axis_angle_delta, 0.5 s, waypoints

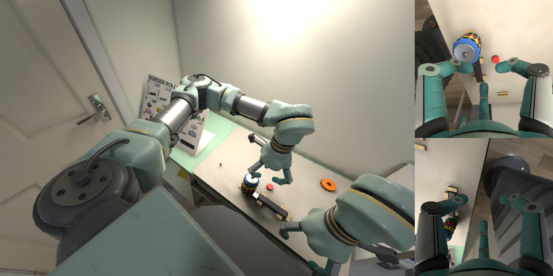R 305 -65 981, 0 0 -100, -98 20 0, 66, tips 0 -41 146, 35 21 147, -36 21 147. L 427 101 965, -1 0 -100, 90 43 -1, 44, tips 0 30 132, 25 -15 132, -26 -15 133. Base. Camera 84 56 1441, 50 48 -72, 69 -73 0

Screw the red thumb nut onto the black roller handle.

right position: 0.1 -0.1 0.0; rotation: 0.93 0.37 -0.01 0.1; gripper: 6.6; thumb: 0.0 0.0 0.0; index: 0.0 0.0 0.0; middle: 0.0 0.1 0.0
left position: 3.5 -3.2 -6.7; rotation: 0.00 -0.01 -1.00 33.8; gripper: 4.8; thumb: 0.0 0.2 0.0; index: 0.2 -0.1 0.1; middle: -0.2 -0.2 0.1
base: 0.0 0.0 0.0
